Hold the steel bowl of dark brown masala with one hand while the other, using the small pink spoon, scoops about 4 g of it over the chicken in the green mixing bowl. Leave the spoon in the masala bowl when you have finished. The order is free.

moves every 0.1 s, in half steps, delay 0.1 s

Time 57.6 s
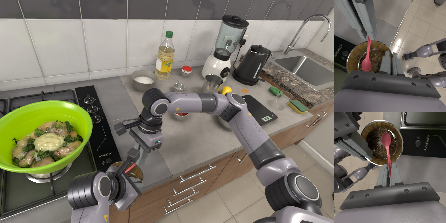C543 R496633328484595474434509574011e570596367 L499635310543579544570502428008e498614221

R495502496492502510500e519498505
R497500497490502513500
R502500501488502515500
R510498502486502514500
R516492504486502514500
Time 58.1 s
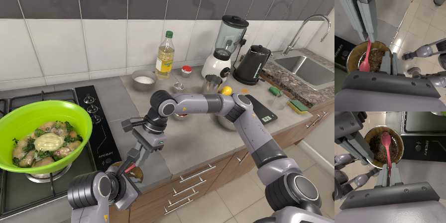C543 R496633327473590465434509575011e578598369 L499635311543579544570502428008e498614221

R519486507491502512500
R518484514493500508500
R515484517496500505500
R515484517497500503500
R511490511
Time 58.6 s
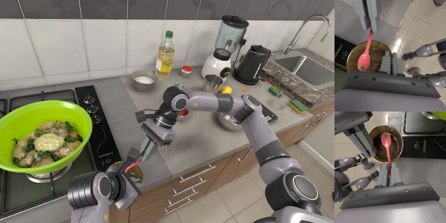C543 R500629330466585460434509575011e587599370 L499635311542579544570502428008e498614221

hold
hold
hold
hold
hold
R504492501507500492500
